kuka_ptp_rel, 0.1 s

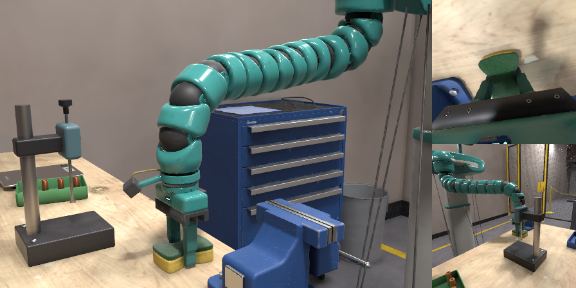R joints 7 28 -14 1 -2 -29 21, 763 -13 16, 0 1 -100, 0 -100 -1, 44. Torso joints 725. Camera 1131 670 371, -53 -82 -20, -84 54 -1

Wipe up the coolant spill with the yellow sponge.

PTP_REL {A1 1.53, A2 0.03, A3 -0.75, A4 -0.08, A5 -0.08, A6 0.05, A7 -0.01}
GRIP(41.7)
